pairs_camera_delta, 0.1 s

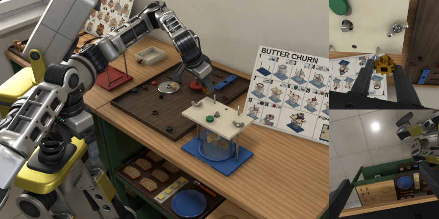R -212 100 989, 7 81 58, -71 -37 60, 110. L 147 -81 1356, 40 61 68, -50 -48 72, 33. Base. Camera 970, -7 -81 -58

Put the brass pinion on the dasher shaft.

R: position x=+0 y=+0 z=+0 | L: position x=+15 y=+23 z=-34 rotation rx=-0.3 ry=+2.2 rz=+1.3 grip=-6 | base forward=+0 left=+0 turn_left=+0.0
